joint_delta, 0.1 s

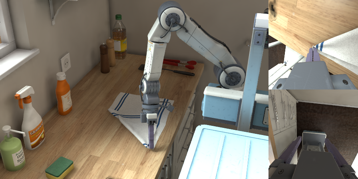R joints -36 22 107 0 52 36, 607 54 1109, 0 0 -100, 0 -100 0, 80. L joints 111 39 133 -71 22 76, 88 442 934, -33 -13 -93, 83 43 -35, 1. Torso joints 813. Camera -1005 106 1850, 81 30 -50, 34 -94 -2

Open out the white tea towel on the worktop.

L501508497487498516499
